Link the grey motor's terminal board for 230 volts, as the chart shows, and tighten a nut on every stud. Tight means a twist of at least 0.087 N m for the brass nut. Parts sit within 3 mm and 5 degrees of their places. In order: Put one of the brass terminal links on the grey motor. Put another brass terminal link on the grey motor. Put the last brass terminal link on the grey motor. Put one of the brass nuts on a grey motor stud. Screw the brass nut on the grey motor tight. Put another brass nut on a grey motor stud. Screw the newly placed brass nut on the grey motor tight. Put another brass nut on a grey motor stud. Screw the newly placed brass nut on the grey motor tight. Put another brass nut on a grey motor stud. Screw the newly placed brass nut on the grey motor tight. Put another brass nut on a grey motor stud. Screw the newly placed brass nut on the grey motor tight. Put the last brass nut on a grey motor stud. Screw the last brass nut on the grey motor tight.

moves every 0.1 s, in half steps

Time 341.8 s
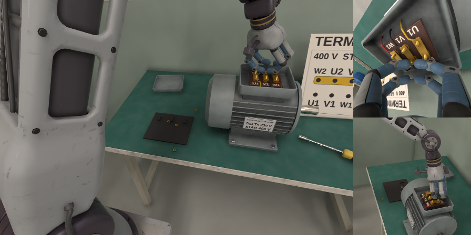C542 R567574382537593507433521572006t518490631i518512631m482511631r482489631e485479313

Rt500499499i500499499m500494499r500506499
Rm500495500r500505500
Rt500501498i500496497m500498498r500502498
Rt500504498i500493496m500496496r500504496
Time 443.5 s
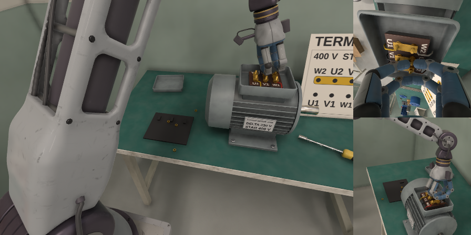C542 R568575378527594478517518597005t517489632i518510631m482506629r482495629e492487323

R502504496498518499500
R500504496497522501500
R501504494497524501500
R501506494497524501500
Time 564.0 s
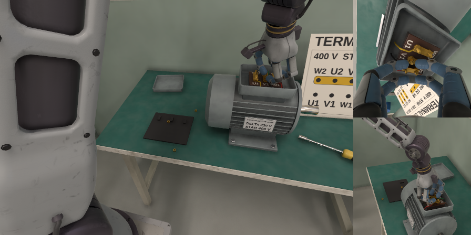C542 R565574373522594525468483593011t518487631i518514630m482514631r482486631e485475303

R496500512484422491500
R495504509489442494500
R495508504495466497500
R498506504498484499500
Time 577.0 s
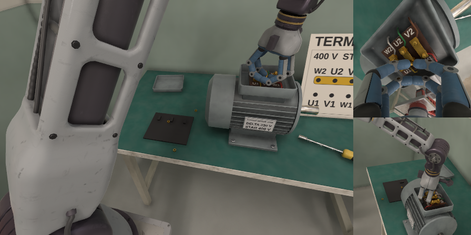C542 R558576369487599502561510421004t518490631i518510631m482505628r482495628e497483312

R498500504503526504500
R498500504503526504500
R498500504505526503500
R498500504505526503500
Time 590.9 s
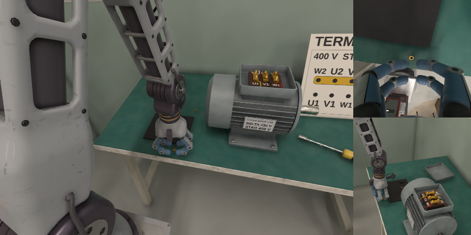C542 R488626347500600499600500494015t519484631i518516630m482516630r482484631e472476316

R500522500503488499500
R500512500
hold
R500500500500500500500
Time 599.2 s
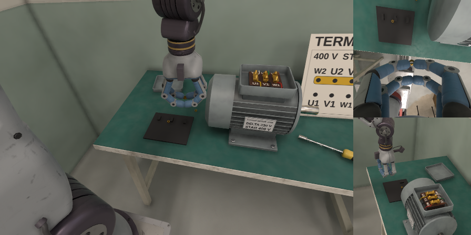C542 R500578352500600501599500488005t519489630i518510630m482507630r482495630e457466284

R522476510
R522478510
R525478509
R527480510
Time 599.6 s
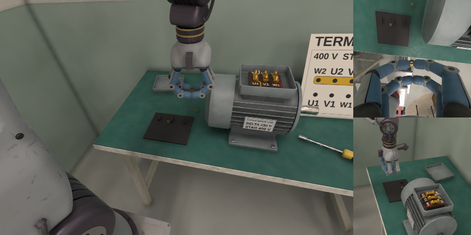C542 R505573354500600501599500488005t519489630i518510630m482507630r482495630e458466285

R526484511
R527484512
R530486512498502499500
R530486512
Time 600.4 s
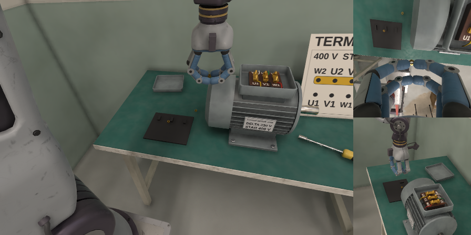C542 R518567359500600500599500488005t519489630i518510630m482507630r482495630e464467291

R532488513
R530490512
R531490510
R534492509500502500500
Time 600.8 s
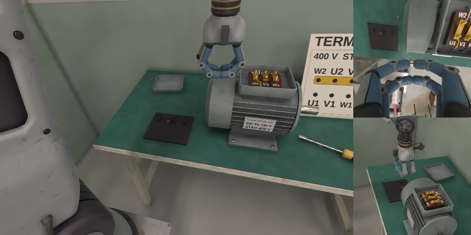C542 R525564361500600500599500488005t519489630i518510630m482507630r482495630e467468294

R534494509
R533496511
R533496511
R534498509
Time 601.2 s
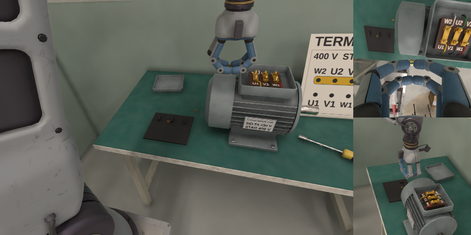C542 R532563363500600500599500487005t519489630i518510630m482507630r482495630e472470298

R534500509
R534500509
R534502509
R534504509
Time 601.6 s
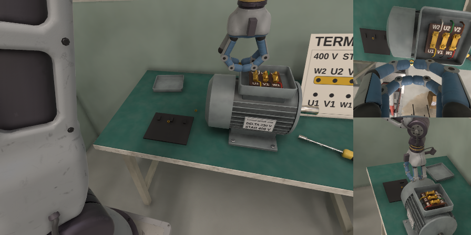C542 R539563365500600500599500487005t519489630i518510630m482507630r482495630e476472301

R536504510
R536502508500502500500
R536502506t500503499i500495498m500495498r500505498
R535506507
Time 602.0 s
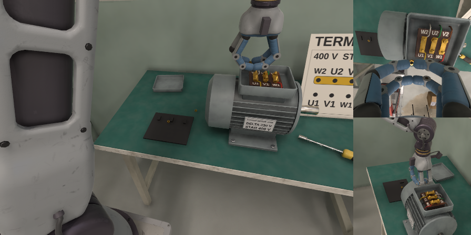C542 R547564367500600500599500486005t519489630i518510630m482507630r482495630e482474304

R531512510
R526514507
R519516503
R512516502
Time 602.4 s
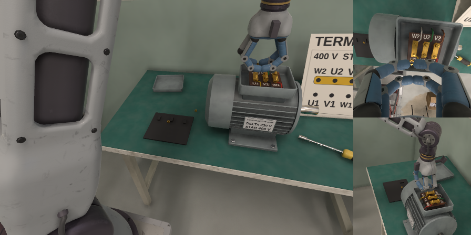C542 R553567368500600500599500486005t519489631i518510630m482507630r482495630e486477307

R509516500
R505514498
R501510498
R500506500
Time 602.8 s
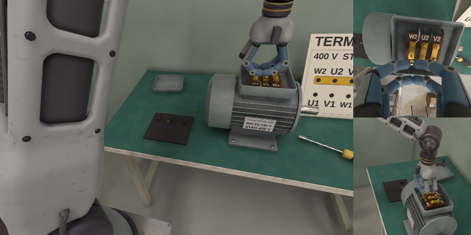C542 R554570368500600500599500486005t519489631i518510630m482507630r482495630e488478308

hold
R500500500
hold
hold
R499504502
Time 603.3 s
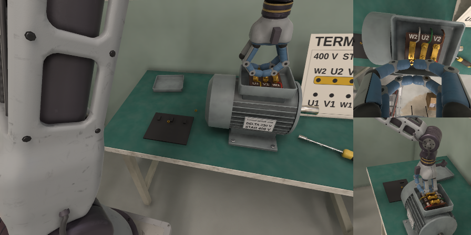C542 R554570368500600500599500486005t519489631i518510630m482507630r482495630e488478308

R499508502
R501510503
R501508503
R499508502
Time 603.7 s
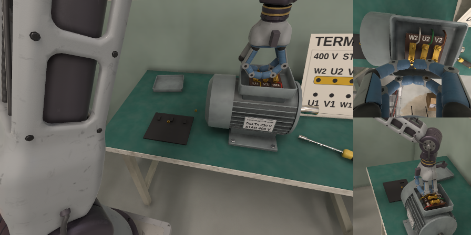C542 R554572369500600500599500486005t519489631i518510630m482507630r482495630e488478309

R500508500
R500506500
hold
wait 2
R500502500
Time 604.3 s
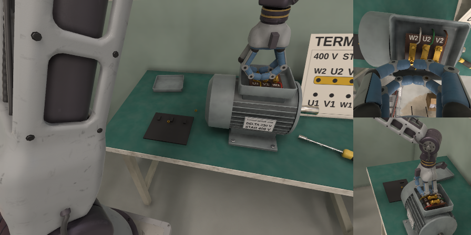C542 R554573369500600500599500486005t519489631i518510630m482507630r482495630e488478309

hold
R498504499
R498504499
hold
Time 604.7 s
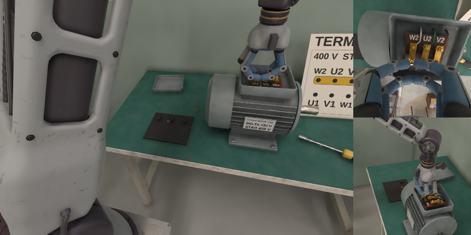C542 R554573369500600500599500486005t519489631i518510630m482507630r482495630e488478309

R501502498
R501504498
hold
R500502500
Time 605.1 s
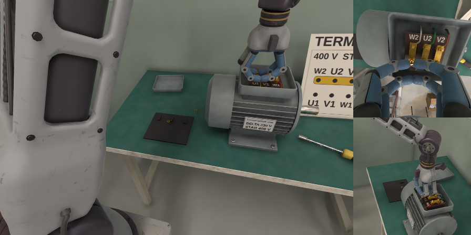C542 R554574369500600500599500486005t519489631i518510630m482507630r482495630e488478309

R500502500
hold
R499502502
R499504502
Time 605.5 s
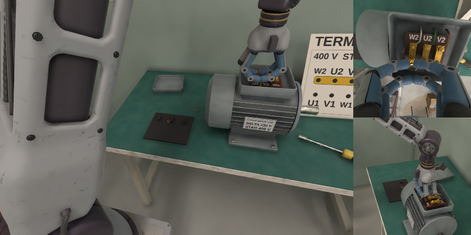C542 R554574369500600500599500486005t519489631i518510630m482507630r482495630e488478309

hold
R500502500
R501502498
R501504498
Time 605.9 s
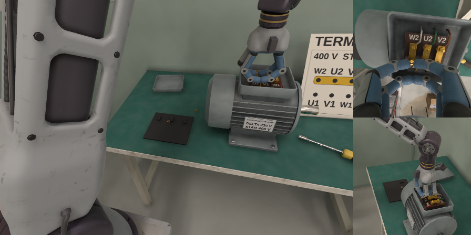C542 R554575369500600500599500486005t519490631i518510630m482507630r482495630e489479309

R500504500
hold
hold
hold
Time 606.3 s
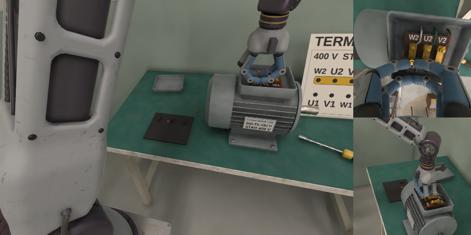C542 R554576369500600500599500486004t519490631i518510631m482507630r482495630e489479309

R500500500500502500500
R497500501500510500500
R497500501500518500500
R495500502500528500500
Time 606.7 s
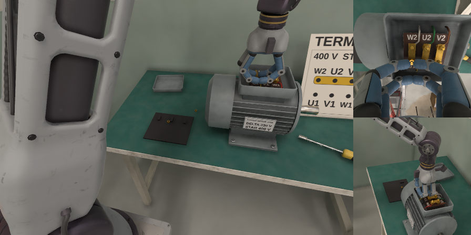C542 R553576369500600500597500476004t519490631i518510631m482507630r482495630e489479309

R495500502500534500500
R494500503500538500500
R494502503500538500500
R494502503500538500500
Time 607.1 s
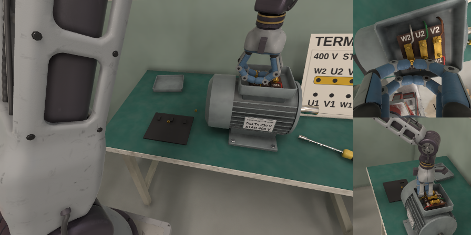C542 R552576369500600500587500450004t519490630i518510631m482507630r482495630e488478309

R495502504500538500500
R495502504500536500500
R495504504500536500500
R495504504500538500500
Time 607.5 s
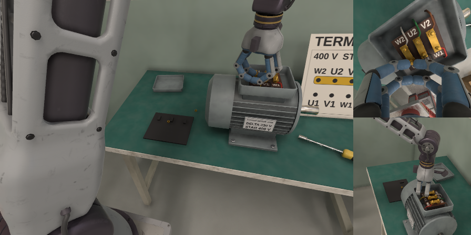C542 R551576370500600500570500428005t519490630i518510630m482507630r482495630e487478309

R494504506500538500500
R496504507500536500500
R496504507500536500500
R496504507501536503500
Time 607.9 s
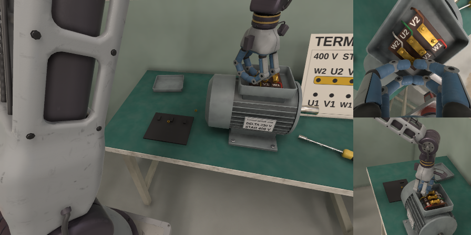C542 R550576371500600500547500412005t519490630i518511630m482507630r482495630e487478310

R498504508502536505500
R499502506503536506500
R499502506507536508500
R499502506510534510500
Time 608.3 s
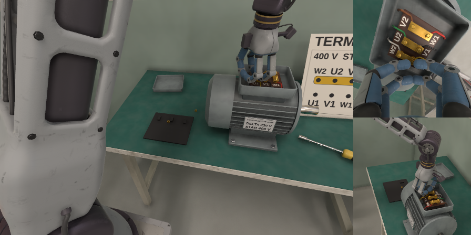C542 R550576373496600505522506403005t519490630i518511630m482507630r482495630e488479310

R500502504512534511500
R500502504512534511500
R500502504513534509500
R499502506511534508500
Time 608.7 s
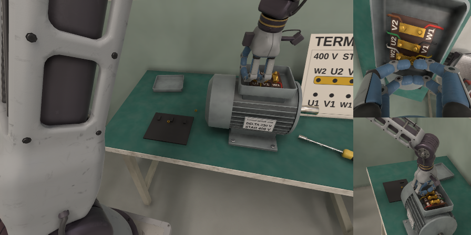C542 R550575374491598516495516401005t519490630i518510630m482507630r482495630e489478307

R499502506510534507500
R500502504506536506500
R502502505504536505500
R502502505503536504500
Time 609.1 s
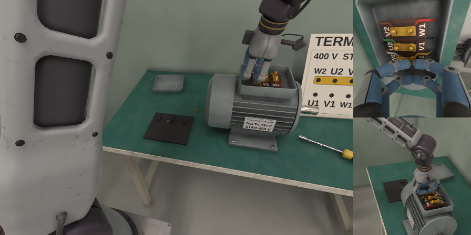C542 R550575375493597522469519407005t519490630i518510630m482507630r482495630e488477306

R501502507502536501500
R501502507500538500500
R501502507500536500500
R502502505500530500500
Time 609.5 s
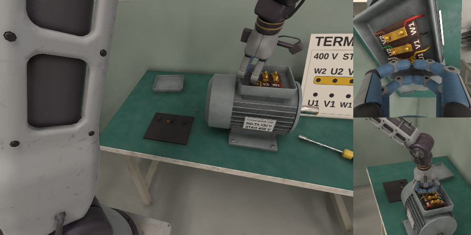C542 R550575376499597524445519419005t519490630i518510630m482507630r482495630e486476305

R502502505500524500500
R501502503500514500500
hold
R499502502
hold
Ri500496498m500496498r500504498
Rt500501499i500498499m500499499r500501499
Rt500499500i500501500m500501500r500499500
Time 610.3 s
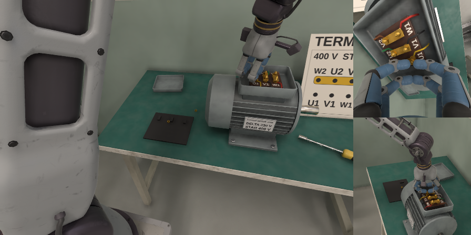C542 R551575377501597524438519424005t519489630i518510630m482507630r482494630e485476305

hold
Rt500498500i500501500m500501500r500499500
Ri500502500m500501500r500499500
Rt500496500i500504500m500503500r500497500
Rt500498500m500503500r500497500
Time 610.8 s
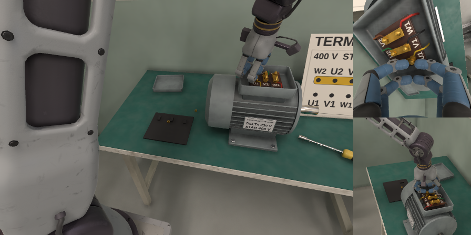C542 R550575377501597524438519424011t519486630i518513630m482510630r482492631e485476305

Ri500502500m500504500r500494500
Ri500500501m500503500
hold
R500496500500494500500
